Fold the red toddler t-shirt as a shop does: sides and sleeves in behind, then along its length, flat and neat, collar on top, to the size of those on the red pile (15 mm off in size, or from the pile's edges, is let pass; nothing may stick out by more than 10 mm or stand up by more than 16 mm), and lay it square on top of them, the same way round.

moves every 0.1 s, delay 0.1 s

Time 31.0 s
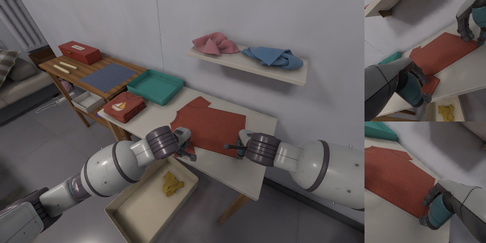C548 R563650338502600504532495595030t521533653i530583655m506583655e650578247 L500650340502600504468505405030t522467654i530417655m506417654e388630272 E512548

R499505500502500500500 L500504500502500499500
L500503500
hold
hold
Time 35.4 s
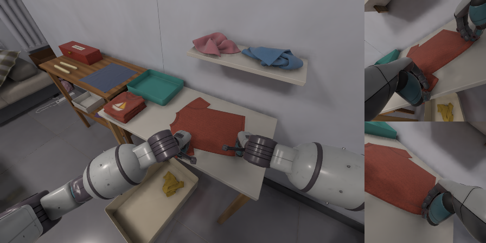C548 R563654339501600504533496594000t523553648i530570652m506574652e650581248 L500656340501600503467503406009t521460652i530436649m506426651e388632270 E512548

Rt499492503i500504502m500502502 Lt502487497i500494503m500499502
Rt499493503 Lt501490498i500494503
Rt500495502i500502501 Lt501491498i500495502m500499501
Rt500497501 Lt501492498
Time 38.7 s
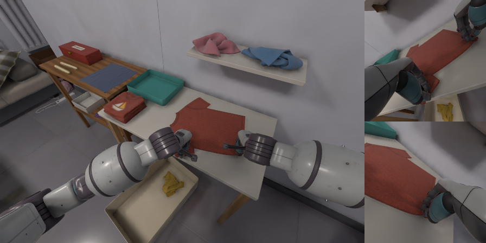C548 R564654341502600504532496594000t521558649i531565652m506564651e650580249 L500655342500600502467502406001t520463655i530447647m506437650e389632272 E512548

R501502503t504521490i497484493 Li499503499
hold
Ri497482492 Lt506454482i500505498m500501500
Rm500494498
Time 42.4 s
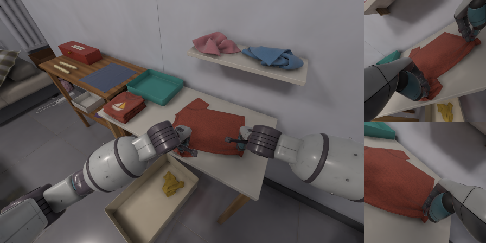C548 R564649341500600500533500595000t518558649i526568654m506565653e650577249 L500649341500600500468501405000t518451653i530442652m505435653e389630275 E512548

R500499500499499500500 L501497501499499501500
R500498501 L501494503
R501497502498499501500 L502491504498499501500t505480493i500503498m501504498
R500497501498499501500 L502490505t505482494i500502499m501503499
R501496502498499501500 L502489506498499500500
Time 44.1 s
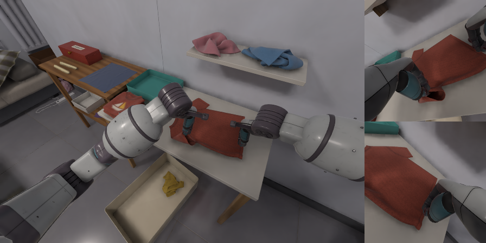C548 R566644345495599484528517595000t518558649i526568654m506565653e650572253 L505634356495599485472484405000t518449653i529441652m506434654e406625294 E512548

R502498506496500501500 L506498518496500501500
R503499506496500501500 L506500519496500501500
R503500506495500502500 L506501519497500501500
R503500507495500502500 L506503519497500501500e511492513
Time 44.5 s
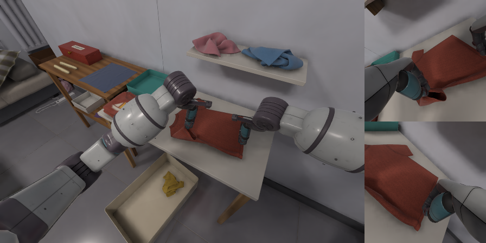C548 R567644346493597477528524593000t518558649i526568654m506565653e649571256 L508632363494597478472478407000t517449653i529441652m506434654e413623300 E512548

R502500507496500501500 L507505519497500501500
R502501507496500501500 L506506519497500501500
R502502507496500501500 L505506518497500501500
R503501508496500501500 L505506517498500501500t506481493i500506498m501505498
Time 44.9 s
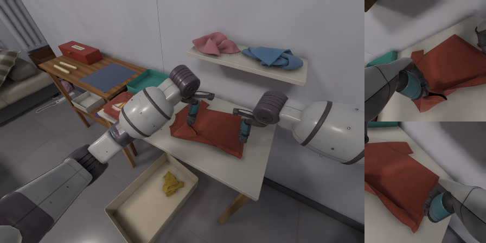C548 R568644349491595471527531591000t518558649i526568654m506565653e647571258 L510634371492596473473472408000t517449653i529441652m506434654e418620305 E512548

R502501507496500501500 L505507516498500501500t506482494i500505498
R502501507496500501500 L504507514t506481493i500506498
R502501507497500501500 L504508513499500500500t505482494i500504498m500505498
R502502506497500501500 L504509512
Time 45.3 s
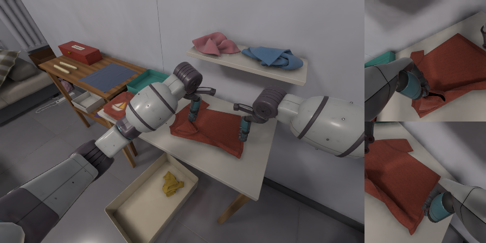C548 R568644352490593465527536589000t518558649i526568654m506565653e645571262 L512637377491595470473468409000t518449653i530441652m506434654e422618308 E512548

R503503506497500501500 L504509511499500500500
R502504505498500501500 L503509510
R502504505498500501500 L503509509
R501504504498500501500e497498506 L502509508500500500500
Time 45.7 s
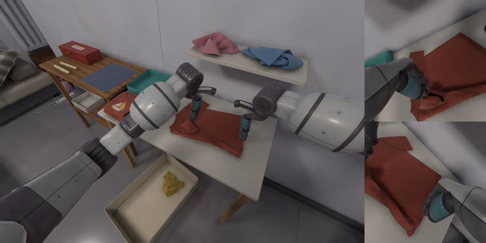C548 R569645354489591461526540588000t518558649i526568654m506565653e644571264 L513641382490594468473467410000t518449653i530441652m506434654e425617310 E512548

R501504504498500500500 L502508507
R501503504 L502508506
R501503503499500500500 L502506505500500500500
R501502502 L501504503
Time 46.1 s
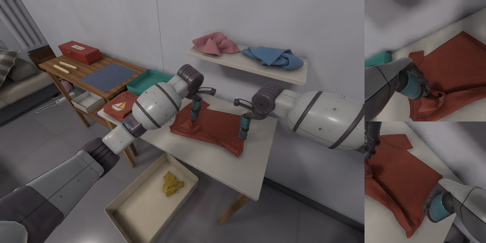C548 R570647356488590459526543587000t518558649i526568654m506565653e643571266 L514644385490594468473466410000t518449653i530441652m506434654e427617310 E512548

hold
hold
Li499505498
hold
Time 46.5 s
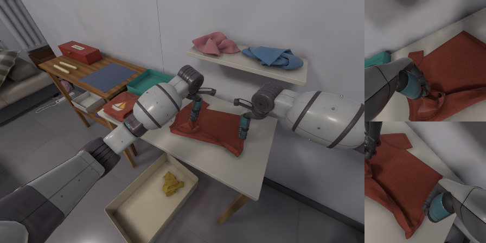C548 R570647356488590458526544586000t518558649i526568654m506565653e642571266 L515645386490594468473466410000t518449653i530440652m506434654e428617310 E512548

hold
hold
R498498499501502500500t507520490i503479491m500494497
R495497499502503499500t505504498i503491496m500504500
R493496498504503498500t503480503i502512500m500513501
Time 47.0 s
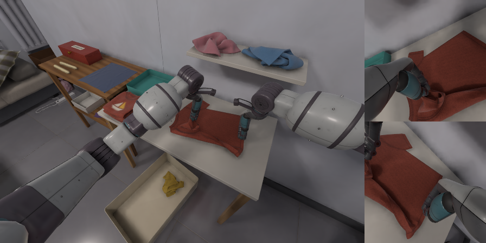C548 R569647356487590459527543586000t519558649i528568654m506565653e642571266 L515645386490594468473466410000t518449653i530440653m506434654e427617310 E512548

R492495498505504498500t502468504i501522501m500520502
R491495498505505498500t502471504i501520501m500517501
R491495498505505498500m500513501
R489496498506505497500t500495500
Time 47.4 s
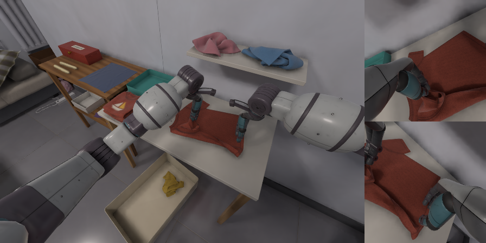C548 R566645356488593466534536587036t521529653i530587654m506584654e643571265 L515645386490594468473466410000t518449653i530440653m506434654e427617310 E512548

R489496497507506497500t500499500i500501500
R488496497507506497500m500501500
R487497497507506497500
R486499497507507497500
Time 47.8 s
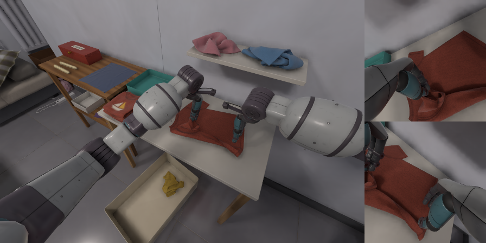C548 R561643355489597477542526587042t521527653i530589654m506589654e642572266 L515645386490594468473466410000t518449653i530440653m506434654e428617310 E512548

R485501497506508496500e493504508
R485501497506508496500
R484501497506507495500
R484503497506507495500
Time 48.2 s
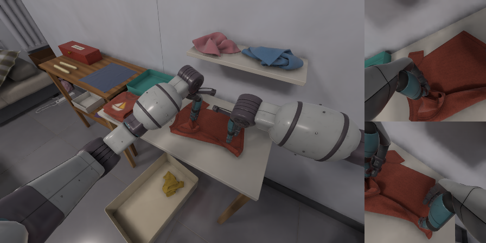C548 R555643354492599487553515583042t521527653i530589654m506589654e639575268 L515645386490594468473466410000t518449653i530440653m506434654e428617310 E512548

R485503497506508496500
R486504497505507496500
R489504498505507496500
R492505499504506496500
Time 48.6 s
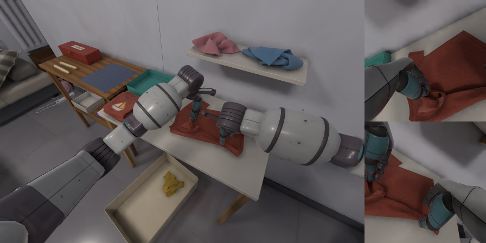C548 R550645353497600496562505578042t521527653i530589654m506589654e634579273 L515645386490594468473466410000t518449653i530440653m506434654e428617310 E512548

R495507499503504497500
R497510499e495503503
R499513499
R500512500
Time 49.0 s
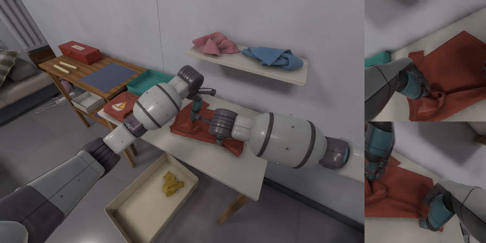C548 R548648353500600500566500575042t521527653i530589654m506589654e630582275 L515645386490594468473466410000t518449653i530440653m506434654e428617310 E512548

R499511500
R500506500
hold
hold
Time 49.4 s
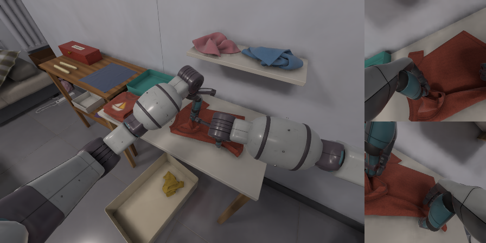C548 R548652353500600500566500575042t521527653i530589654m506589654e629584275 L515645386490594468473466410000t518449653i530440653m506434654e428617310 E512548

hold
R500500501t500504500i500497500m500497500
R501500502t500506500i500494500m500493500
R502500502m500495500
R502500502t500505500i500496500m500495500
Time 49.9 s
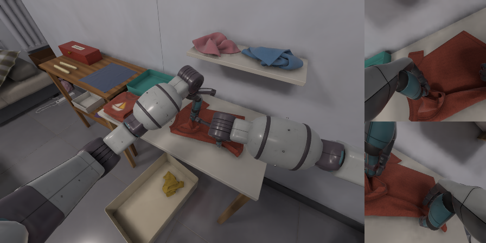C548 R548652354500600500566500575033t521531653i530585654m506585655e629584275 L515645386490594468473466410000t518449653i530440653m506434654e428617310 E512548

Rt500504500i500496500m500495500
Rt500504500i500496500
Rt500507498i500496499m500498499
Rt500501500i500499500m500499500
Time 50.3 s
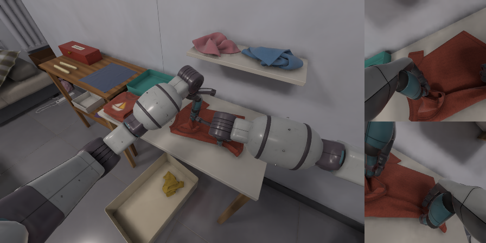C548 R548652354500600500566500575023t522536653i530580654m506579654e630584275 L515645386490594468473466410000t518449653i530440653m506434654e428617310 E512548

Rt500503499i500498500m500499500
Rt500497501i500502501m500501501
R501500500t500501500i500499500m500497500
Rt500503501i500496500m500495500
R501500501
Rt500504500i500496500m500495500
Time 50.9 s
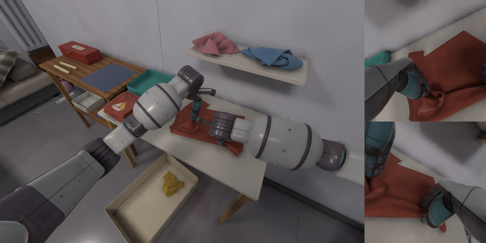C548 R549652354500600500566500575018t522538653i530578654m506577655e630584275 L515645386490594468473466410000t518449653i530440653m506434654e428617310 E512548

R501500501t500505500i500496500m500495500
R501500501t500505500i500496500m500495500
Rt500505500i500495500m500495500
Rt499505500i500495500m500495500
